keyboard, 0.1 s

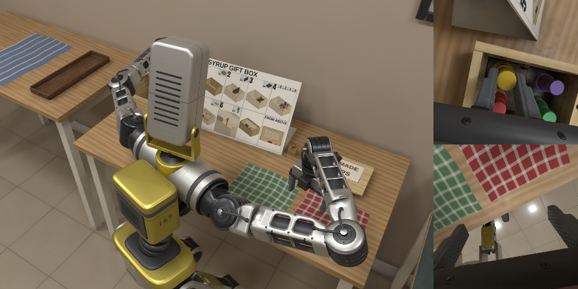R 273 959 815, 0 100 0, 68 0 -73, 110. L -157 1026 1494, 32 93 -19, -51 0 -86, 23. Base. Camera 1150, 0 67 74, 100 0 0

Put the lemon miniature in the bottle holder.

L> f1 x22
